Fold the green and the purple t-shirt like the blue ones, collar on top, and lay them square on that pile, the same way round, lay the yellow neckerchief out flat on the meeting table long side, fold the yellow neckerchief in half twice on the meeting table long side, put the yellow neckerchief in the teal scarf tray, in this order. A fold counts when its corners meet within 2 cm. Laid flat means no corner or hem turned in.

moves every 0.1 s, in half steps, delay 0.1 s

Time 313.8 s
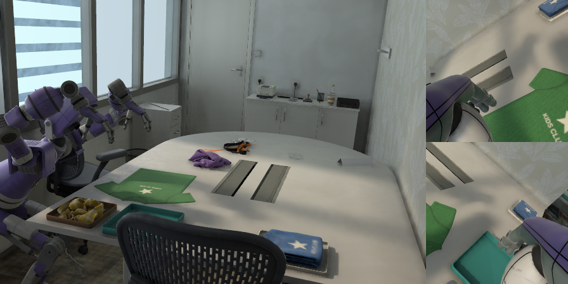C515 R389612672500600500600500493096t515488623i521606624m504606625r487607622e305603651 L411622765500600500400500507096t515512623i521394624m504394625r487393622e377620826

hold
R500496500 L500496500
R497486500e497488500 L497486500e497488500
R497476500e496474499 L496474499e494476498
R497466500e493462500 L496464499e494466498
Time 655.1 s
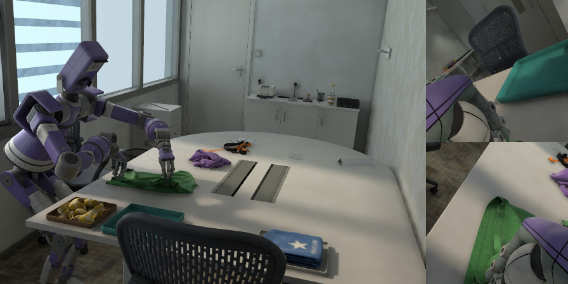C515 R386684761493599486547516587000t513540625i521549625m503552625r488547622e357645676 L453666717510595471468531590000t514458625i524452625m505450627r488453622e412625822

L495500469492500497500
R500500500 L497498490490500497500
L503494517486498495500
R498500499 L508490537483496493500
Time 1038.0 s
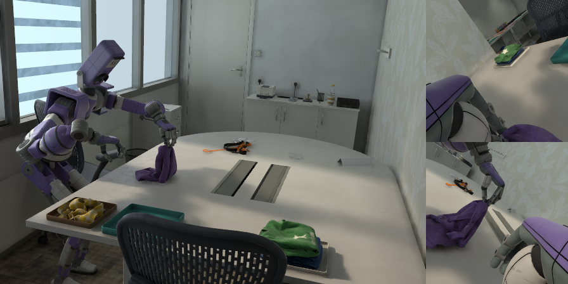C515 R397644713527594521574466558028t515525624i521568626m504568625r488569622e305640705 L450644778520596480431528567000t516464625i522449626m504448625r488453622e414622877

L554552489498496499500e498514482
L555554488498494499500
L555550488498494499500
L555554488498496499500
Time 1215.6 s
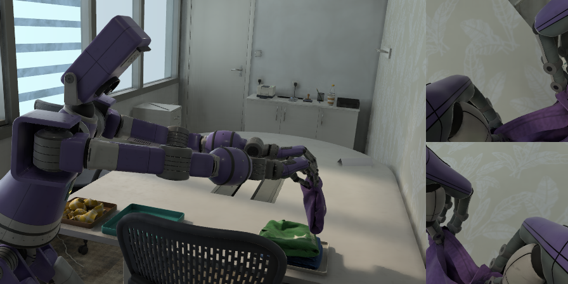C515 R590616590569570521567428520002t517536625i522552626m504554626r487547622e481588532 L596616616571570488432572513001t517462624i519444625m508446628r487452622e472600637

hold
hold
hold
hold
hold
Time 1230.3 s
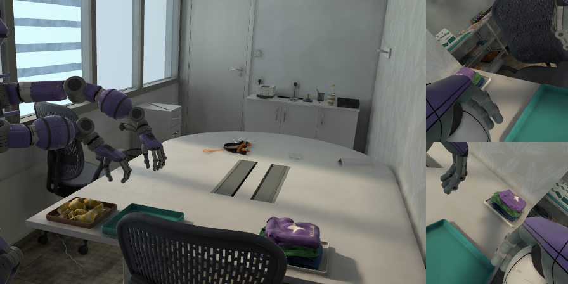C515 R420637630510599499599490493037t515521624i521573626m504573625r488573622e332591583 L446637669507599493429510570037t515479624i521427626m504427625r488427621e359569706

B500538500
B500537500
B500535500
B500534500
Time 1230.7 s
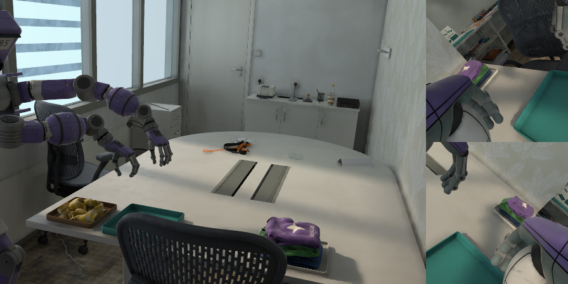C515 R424637644510599499599490493037t515521624i521573626m504573625r488573622e337591599 L450637684507599493429510570037t515479624i521427626m504427625r488427621e363569722

B500533500
B500531500
B500528500
B500524500
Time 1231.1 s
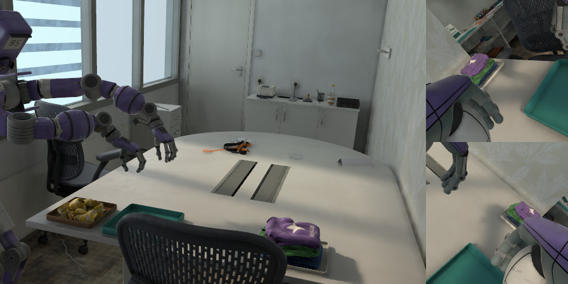C515 R429637660510599499599490493037t515521624i521573626m504573625r488573622e340591613 L454637700507599493429510570037t515479624i521427626m504427625r488427621e367569736

B500520500
B500516500
B500512500
B500508500
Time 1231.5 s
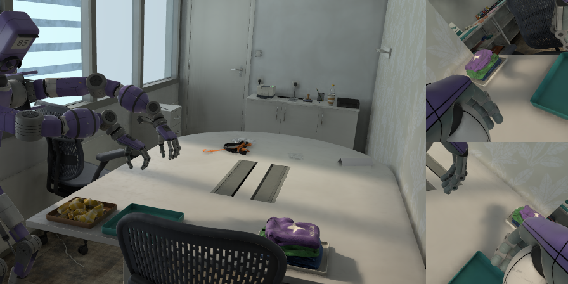C515 R431637669510599499599490493037t515521624i521573626m504573625r488573622e343591622 L457637709507599493429510570037t515479624i521427626m504427625r488427621e369569745

hold
hold
hold
hold
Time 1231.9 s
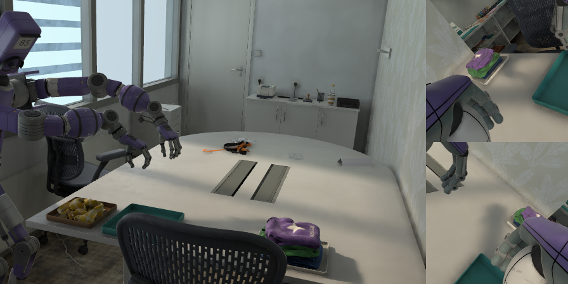C515 R431637671510599499599490493037t515521624i521573626m504573625r488573622e343591624 L457637710507599493429510570037t515479624i521427626m504427625r488427621e370569747

hold
hold
hold
Le499510512
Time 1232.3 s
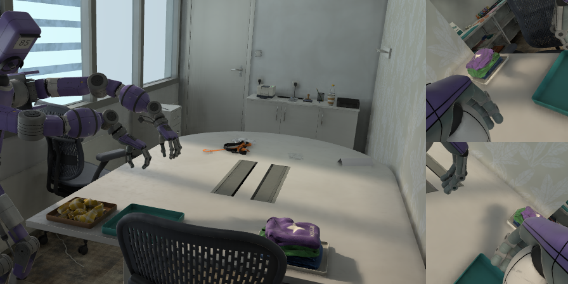C515 R431637670510599499599490493037t515521624i521573626m504573625r488573622e343591624 L457637710507599493429510570037t515479624i521427626m504427625r488427621e370569747

Le499518519
Le499520519
L500500500e497520518
Le497518515
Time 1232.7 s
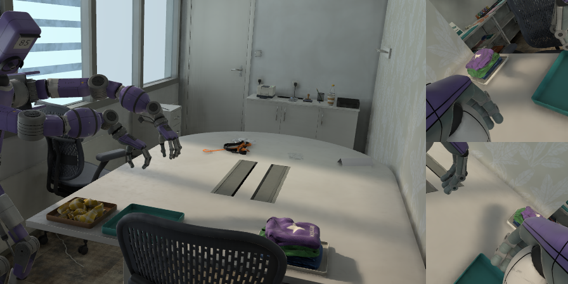C515 R431637670510599499599490493037t515521624i521573626m504573625r488573622e343591624 L457637710507599493429510570037t515479624i521427626m504427625r488427621e370572750

Le498522513
Le499524512
Le497524510
Le499524509
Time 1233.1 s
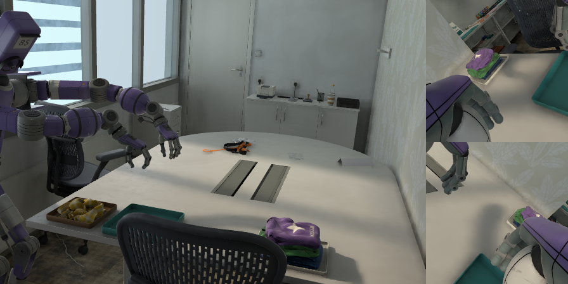C515 R431637670510599499599490493037t515521624i521573626m504573625r488573622e343591624 L457637710507599493429510569037t515479624i521427626m504427625r488427621e369576753

Le501524506
Le498526506
Le497526505
Le498526503
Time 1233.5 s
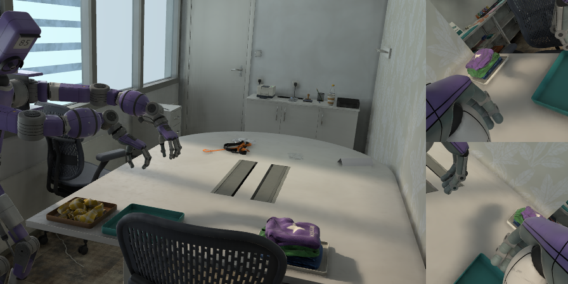C515 R431637670510599499599490493037t515521624i521573626m504573625r488573622e343591624 L457637710507599493429510569037t515479624i521427626m504427625r488427621e369582755

Le498526499
Le497528498
Le498528496
Le497528493
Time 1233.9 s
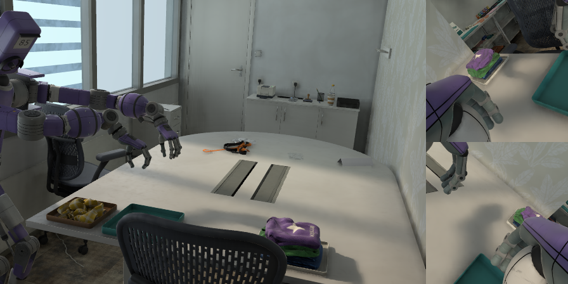C515 R432637670510599499599490493037t515521624i521573626m504573625r488573622e343590624 L457637710508599493429510569037t515479624i521427626m504427625r488427621e368587755

Le499526492
Le498526489
Le498528486
Le498526486
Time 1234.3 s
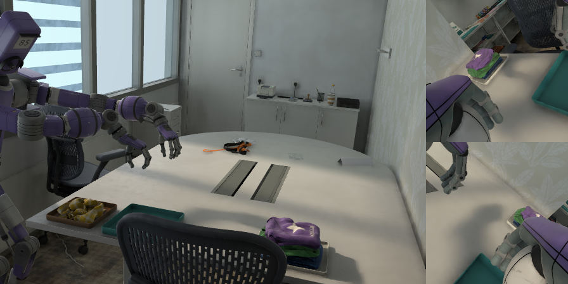C515 R431637670510599499599490493037t515521624i521573626m504573625r488573622e343591624 L457637710507599493429510570037t515479624i521427626m504427625r488427621e368594753

Le499524484
Le499522480
Ri500498500m500499500r500499500 Lt500499500i500502500r500501500e499522477
R488500489500496500500t500502500r500497500 L490502500502502501500t500498500r500503500
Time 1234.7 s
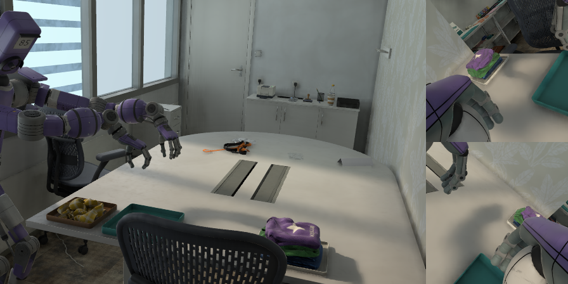C515 R431637670510599499599490493037t515521624i521573626m504573625r488573622e343590624 L457637710507599493429510570037t515479624i521427626m504427625r488427621e367599749

R472500478499492502500t501510498i500494498m500497499 L474500499502504501500t501489498i500506499m500502500
R454498465499486504500t500503500i500498500m500497500 L457500499503508502500t500498500i500502500e480534532
R440500457501482506500t500506499i500496500m500498500 L443504497503512502500t500493499i500505499
R431504451501480506500t499496501i500502501m500501501 L435504498503514502500t500504501i500498500m500501500
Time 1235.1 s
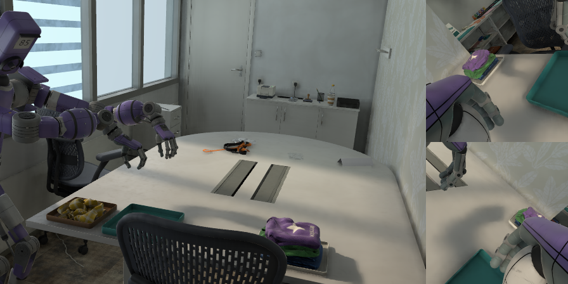C515 R427637667510600499599490498029t515526623i521568625m504571625r488571622e341591615 L453637710507600494430509571028t515473623i521432625m504428625r488429621e365605752

R427508448498480506500t500498501m500500501 L431502500504514505500
R427512448500480507500i500502500e452498419 L431504500504512505500t500504501
R431512449500480507500m500499500 L432508499504512505500
R434512448500478507500 L431512498504514505500
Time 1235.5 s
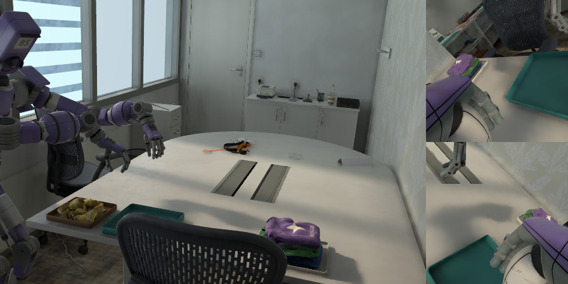C515 R410638655506600500599494514031t515524624i521570625m504570626r488571622e331592597 L437638710504600497438505578031t515476624i521430625m504430625r488430621e358612762

R434512451500478507500 L430512495502514504500
R434514455500480507500 L429514496502514504500
R434514458500480507500 L429512496504514505500e470520525
R433516460498478506500 L427514495504514505500e469520522
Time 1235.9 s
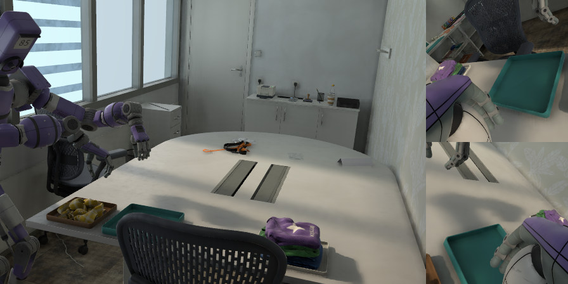C515 R396641645502600500596498529030t515524625i521569625m504570626r488571622e319592583 L422641710502600499446502584031t515476625i521430625m504430625r488430621e352616770

R434518461498478506500 L429516494504514505500
R435522464498478506500 L425520488502516504500
R438522466498478503500 L422522482503516502500
R440524467498476503500 L423526477503514502500
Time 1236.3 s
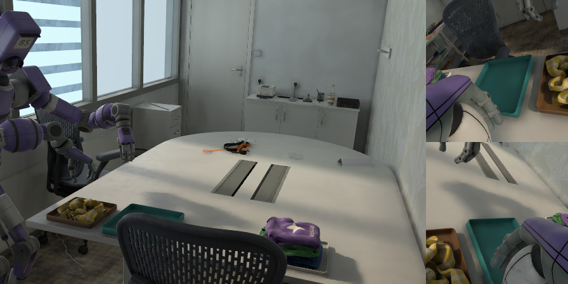C515 R381645636499600499589502545030t515524625i521569625m504570626r488571622e306592574 L406644709500600502456498590031t515476625i521430625m504430625r488430621e345620776

R435528467499476504500 L422530475503514502500
R436532469498478506500 L423530470502516504500
R438532471498478506500 L425532471505516503500
R447528477499480504500 L434530475503512502500
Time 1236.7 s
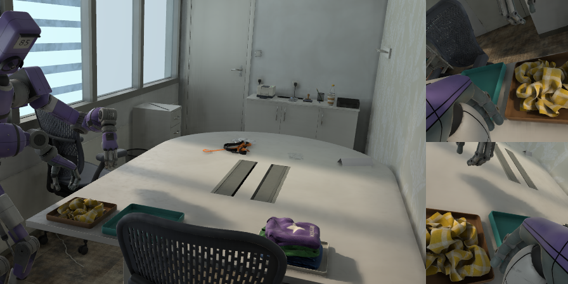C515 R367651629497600497580505559030t515524625i521569625m504570626r488571622e293592568 L388650703499600504466495594031t515476625i521430625m504430625r488430621e339623779

R460524484499484502500 L446522479500510503500
R475516490 L465514487
R492506494499498502500e497492498 L488506496502502501500
hold
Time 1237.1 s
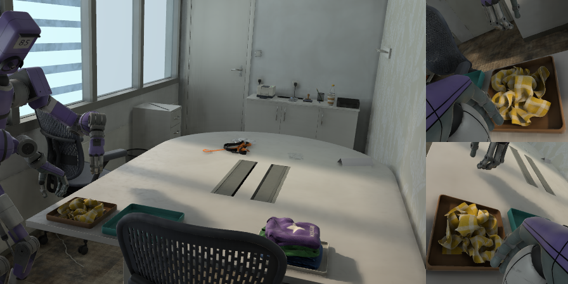C515 R358656625496600495573506568030t515524625i521569625m504570626r488571622e285592566 L376655699498600506473494596031t515476625i521430625m504430625r488430621e335626780

hold
hold
L498498499
L494498491496504499500
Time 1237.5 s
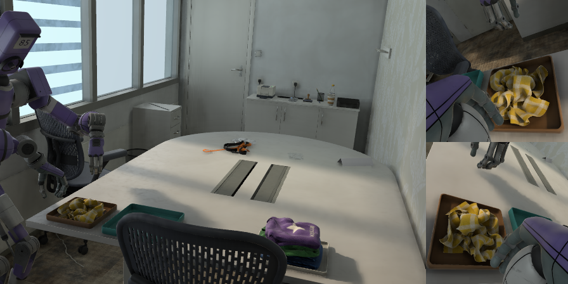C515 R358656625495600495573507568030t515524625i521569625m504570626r488571622e286591566 L376655699498600507474493596031t515476625i521430625m504430625r488430621e335626779

L485498480492512501500e500500500
L475498470485518504500e502498501
L466494461480524503500e500502500
L456490452473528503500e498504499
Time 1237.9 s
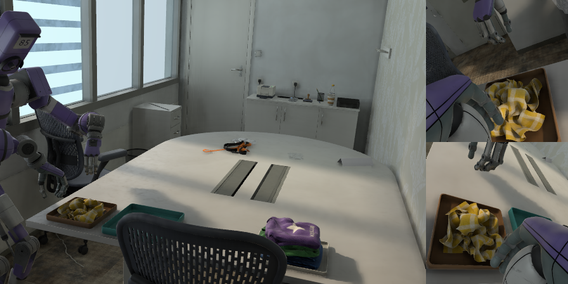C515 R358656625495600495573507568030t515524625i521569625m504570626r488571622e286591566 L372655694497600499484501599031t515476625i521430625m504430625r488430621e335626779

L447484440467532506500e497504498
L442478437461532507500e498504496
L437468433454530506500e497506498
L433458433448526507500e497506498
